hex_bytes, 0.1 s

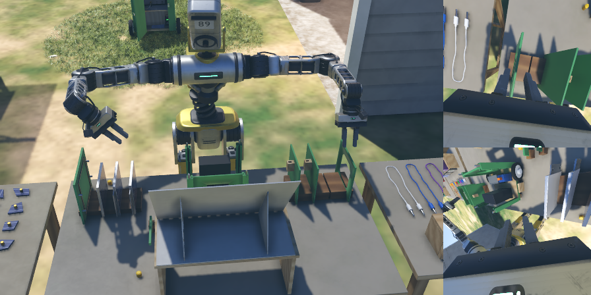R -361 1004 1379, 63 77 12, -75 64 -14, 24. L 497 1107 1477, 2 94 -34, -100 0 -6, 30. Base. Camera 1334, 0 61 80, 100 0 0

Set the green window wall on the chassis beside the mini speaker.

800800800800800800C837D97F487A8137FE7C9BA2800800800
